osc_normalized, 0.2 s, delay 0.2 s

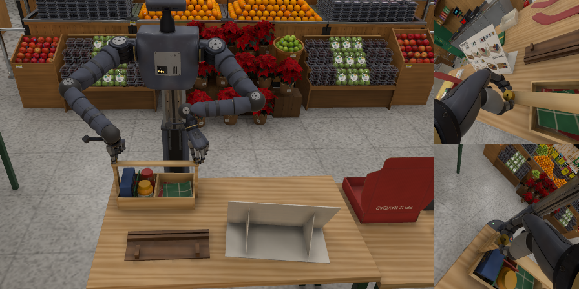R 454 -223 221, 0 0 -100, -99 -16 0, 22, tips 15 27 124, 24 65 126, 6 64 125, -10 40 66, -22 39 59. L 449 143 220, 0 0 -100, -84 -55 0, 23, tips 15 -28 125, 24 -65 126, 6 -66 126, -10 -40 66, -22 -39 59. Base. Camera 1832 193 1231, -83 3 -56, 1 100 2

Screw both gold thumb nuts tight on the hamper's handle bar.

[0.001, 0.003, 0.000, 0.002, -0.005, -0.601, 0.90, 0.011, 0.072, -0.032, -0.004, -0.033, -0.017, -0.003, -0.033, -0.015, 0.000, 0.000, -0.006, 0.005, 0.000, -0.010, -0.003, -0.002, 0.002, 0.003, 0.001, -0.602, 0.93, 0.013, -0.098, -0.055, -0.007, 0.044, -0.020, -0.006, 0.041, -0.022, 0.000, 0.000, -0.006, 0.005, 0.000, -0.011, 0.000, 0.000, 0.000]
